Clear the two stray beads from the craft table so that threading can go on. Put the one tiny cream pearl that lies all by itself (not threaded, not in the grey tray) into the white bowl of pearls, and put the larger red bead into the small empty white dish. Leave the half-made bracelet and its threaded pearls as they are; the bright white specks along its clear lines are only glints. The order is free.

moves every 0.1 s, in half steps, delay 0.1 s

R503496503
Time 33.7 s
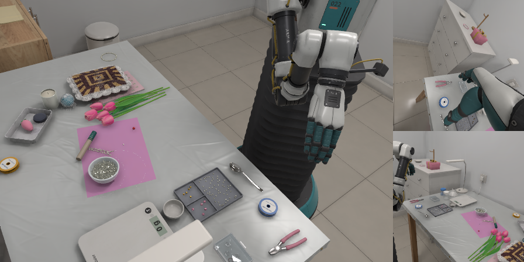C545 R586637385500600500484500401096t515488623i521606624m504606625r487607622l472604602e586652456

Rm500498500
Ri498500500m500481499r500489501l500498501
R503498500i496500500m500456485r500458494l502476507
Ri495500500m502445462r502437467l506446496
Rm502460456r503450448l507439468
Ri498500500l505462455
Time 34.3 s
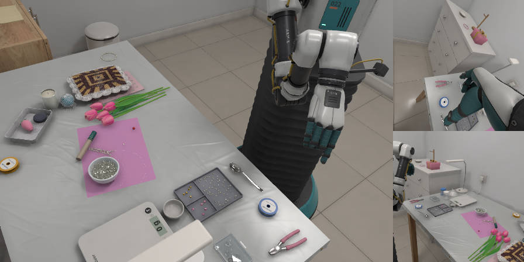C545 R586637385500600500484500401076t515488623i517605624m505552599r488550602l476562605e586652456

Rl501489465
Rm500499494l500500486
Rt500501500i500499500m500500495r500501495l500501494
Rt500512501i500489501
R501498504t500514501i500487501
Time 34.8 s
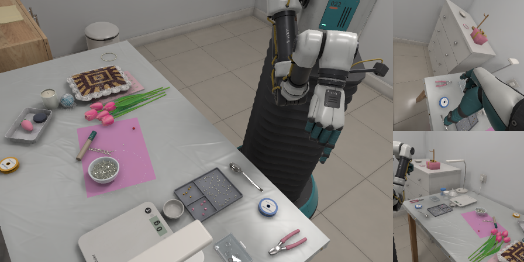C545 R586637385500600500484500401066t515491624i516601625m506544574r490540567l478538560e586652456

Rt500513499i500485495
Rt500511493i500486487
Rt500513485i500487484
R501498501t501510484i501490488
Rt501511489i501490495
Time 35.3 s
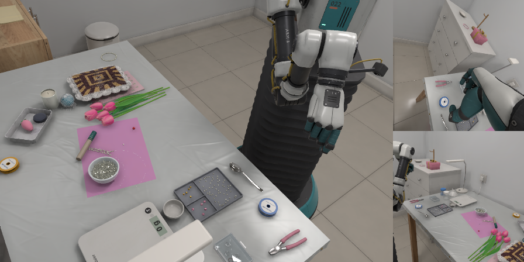C545 R586637385500600500484500401033t516513614i516578610m506544574r490540566l478539560e586652456

Rt501511496i501491499
Rt501512499i501493500
Rt501509500i501495500
R499498501500502503500t500501500i500499500
R489502497500504506500t500498499i501495498m500500499r500500498l500501498
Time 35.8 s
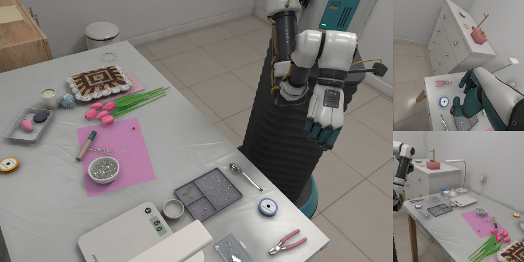C545 R586637385500600500484500401012t517528607i517567608m506543574r490540566l478539560e586652456

R475508493498506510500t500499500i500497500m501500500r500499500l501500500
R458516489498508515500t500503500m500500501
R441522488497512521500t500502499m500500501r500500501l500500501
R427526487498516528500t500507497i501493497m500500498r500501498l500501499
R411528488498518534500t500501500i500499500m500501500r500501500l500501500
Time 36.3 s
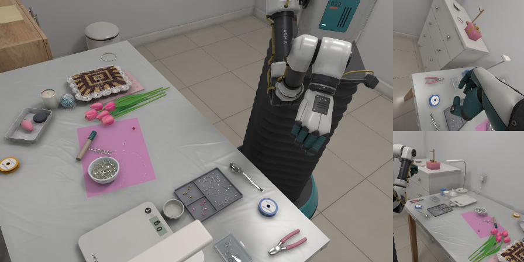C545 R575641382488599499478497403010t517528606i518564608m506543574r490540566l479539560e583654457

R394528490499518541500t500503500i500497499m500500499r500500499l500500499
R380526494501518550500t500498501i499504501m500500502r500500501l500499501
R365522502502520557500m500500501
R355516511505520565500
R346504519509518573500
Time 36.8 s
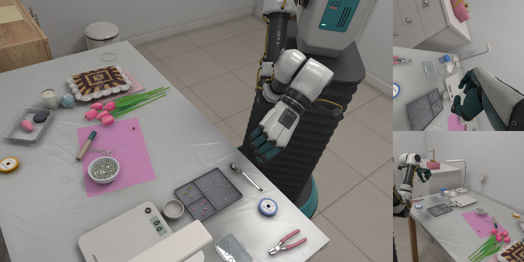C545 R541648381447584506465485408009t517530606i518564607m506543574r490540566l479539560e572659464

R345490528512516580500
R345474536518514586500
R352460541524510593500
R364442543531508598500
R383430543539508601500
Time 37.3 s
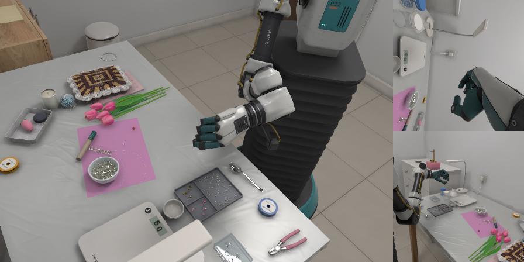C545 R502640390406526523470476408010t517529606i518565608m506544574r490540566l479539560e558664475

R406418538546506606500
R429416528553504608500
R455420516562502611500
R479430503566502610500
R499448490571502610500
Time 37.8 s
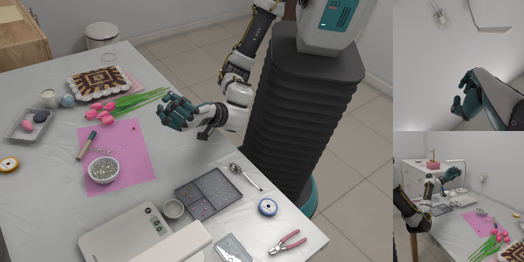C545 R486619395421442519480495402010t517529606i518565608m506544574r490540566l479539560e545664486

R514470480576502609500
R523498472580502608500
R524526470583504605500
R520552471585506604500
R510574478585506601500
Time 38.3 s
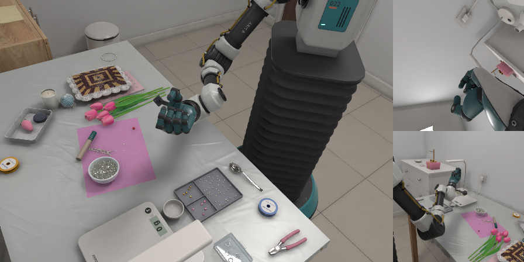C545 R493617387498407463464535414010t517529606i518565608m506544574r490540566l479539560e529659501

R494592487585508598500
R477604499584508597500
R461606513581510591500
R447602528578512588500
R432594541574512584500
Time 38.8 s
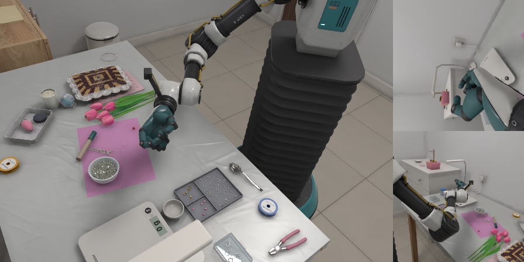C545 R489644384547475415425539447010t517529606i518565608m506544574r490540566l479539560e515649512

R422580551570512579500
R413564556566512575500
R411548560560512570500
R413532561554512564500
R420518560549512558500
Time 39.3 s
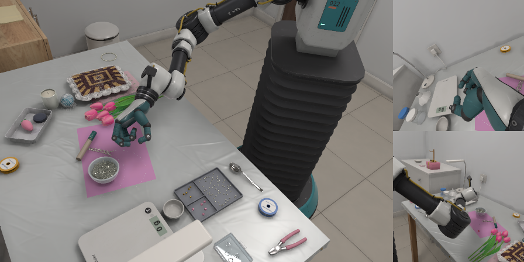C545 R468665397529552419405506469010t517529606i518565608m506544574r490540566l479539560e506637519

R426504555544512552500
R435496550537512545500
R445490544532510539500
R455488537526508533500
R464486529521506527500
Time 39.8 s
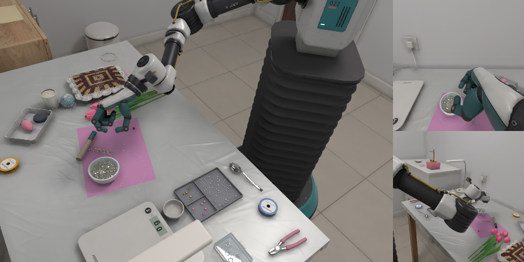C545 R449667410495581441406476475010t517529606i518565608m506544574r490540566l479539560e501629522

R475488520514504519500
R487490512508502512500
R495494507
hold
hold
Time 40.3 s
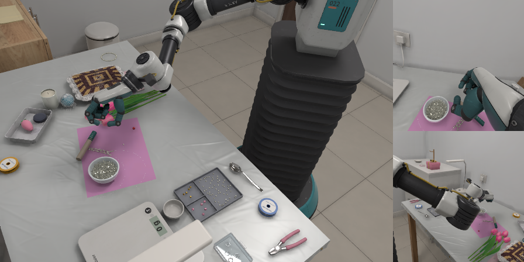C545 R444666414484584449409468475010t517529606i518565608m506544574r490540566l479539560e500625522

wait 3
R503494500
R506492500
hold
hold
R501496501
hold
R503498503500502500500
R509508516503508497500
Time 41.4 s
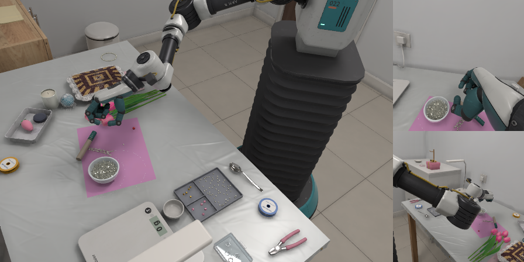C545 R444665414484584448409468475010t517529606i518565608m506544574r490540566l479539560e499625522

R515522532505514493500
R523536549508522488500
R526546562509528484500
R531552568510532481500
R531556571510534481500
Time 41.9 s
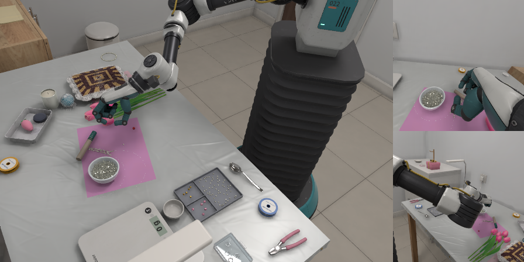C545 R448672423484587454404475487010t517529606i518565608m506544574r490540566l479539560e498620526

R531556571511534482500
R530556573514532482500
R530556573519528483500
R530556573524524484500
R529550563523516487500
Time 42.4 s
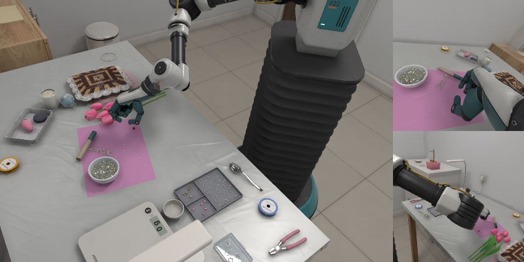C545 R455687441486594468401490512010t517529606i518565608m506544574r490540566l479539560e499620530

R524540551522510491500
R518530538519508494500
R511520528514506495500
R508510515
hold
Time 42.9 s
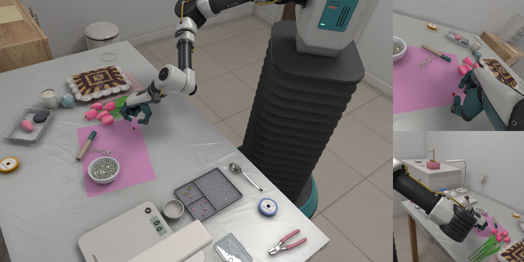C545 R460697454491598485402495521010t517529606i518565608m506544574r490540566l479539560e504629533

hold
hold
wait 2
R500496500
hold
hold
